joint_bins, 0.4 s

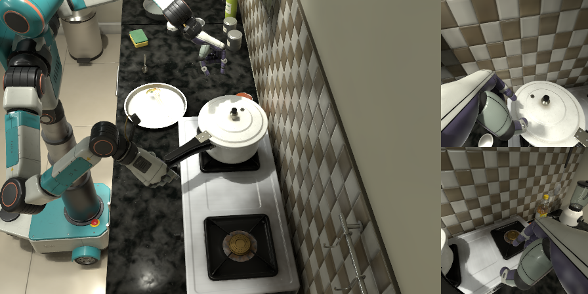R joints -1 66 38 116 62 -86 70, 450 -486 382, 42 39 -82, 65 -76 -4, 26, tips 15 16 122, 15 79 123, 6 36 86, -9 32 78, -18 33 70. L joints 102 12 -82 81 67 -72 95, 613 -128 428, 5 -49 -87, -98 -21 6, 19, tips 15 -21 122, 15 -74 123, 6 -36 86, -9 -31 78, -19 -32 70. Torso joints 479. Camera 469 -1249 1451, 10 61 -78, 99 -10 5

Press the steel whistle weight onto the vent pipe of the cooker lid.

done
